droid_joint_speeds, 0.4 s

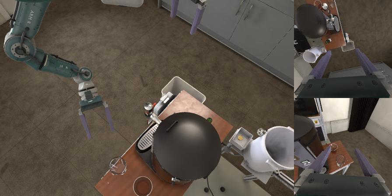R joints -5 57 -55 95 -41 -59 -55, 307 -393 426, 75 -43 -51, -49 -87 0, 80. L joints 91 6 -67 77 87 -111 152, 349 5 729, -1 -4 -100, -99 17 0, 80. Torso joints 1016. Camera 595 -446 1215, -29 32 -90, 75 66 0

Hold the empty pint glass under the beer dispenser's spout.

[-0.02, -0.01, -0.02, -0.02, -0.05, 0.00, 0.03, 0.00, 0.00, 0.00, 0.00, 0.00, 0.00, 0.00, 0.00, 0.00, 0.000]
